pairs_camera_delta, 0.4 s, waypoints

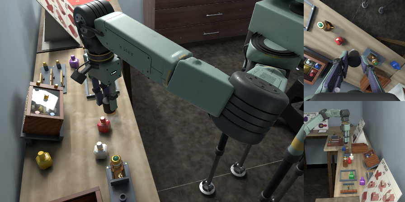R -123 -1 715, 0 72 69, 73 47 -50, 32. Camera 699, 0 -72 -69

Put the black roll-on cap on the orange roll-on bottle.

position x=+14 y=+51 z=-41 rotation rx=-0.1 ry=-21.0 rz=-19.5 grip=-6
